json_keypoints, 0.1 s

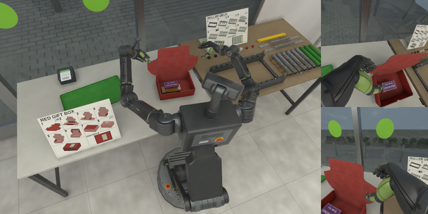R 600 -150 305, 19 66 -73, 95 6 31, 62, tips 15 8 125, 21 86 126, 4 86 125, -12 86 122, -28 88 110. L 587 231 301, -19 -73 -66, -94 -6 34, 51, tips 15 -14 124, 21 -79 125, 4 -80 125, -12 -80 122, -28 -82 109. Base. Camera -475 363 1319, 54 -12 -83, -18 -98 2
{"right": {"points": [577.1, -229.5, 392.5, 561.0, -153.1, 292.5, 639.3, -147.9, 317.9], "thumb": [15.1, 8.3, 124.9], "index": [21.3, 85.7, 125.8], "middle": [3.9, 85.8, 125.2], "ring": [-12.2, 86.3, 121.5], "little": [-27.6, 87.8, 109.7]}, "left": {"points": [609.4, 318.5, 380.2, 553.4, 228.9, 313.3, 619.7, 233.1, 289.5], "thumb": [14.9, -13.9, 124.4], "index": [21.0, -79.3, 125.4], "middle": [4.1, -79.6, 125.1], "ring": [-12.4, -79.9, 121.5], "little": [-27.6, -82.1, 109.3]}, "base": [0.0, 0.0, 0.000]}

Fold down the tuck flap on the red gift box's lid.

{"right": {"points": [622.8, -205.4, 388.2, 608.2, -125.9, 290.4, 686.7, -123.4, 315.5], "thumb": [15.2, 8.0, 124.9], "index": [21.3, 85.8, 125.8], "middle": [3.8, 85.3, 124.5], "ring": [-12.3, 86.1, 121.5]}, "left": {"points": [656.3, 308.6, 364.6, 600.9, 216.2, 301.0, 665.3, 223.9, 273.0], "thumb": [14.8, -13.8, 124.2], "index": [21.0, -79.5, 125.5], "middle": [4.2, -79.9, 125.1], "ring": [-12.4, -80.1, 121.6], "little": [-27.7, -82.2, 109.3]}, "base": [0.0, 0.1, 0.000]}
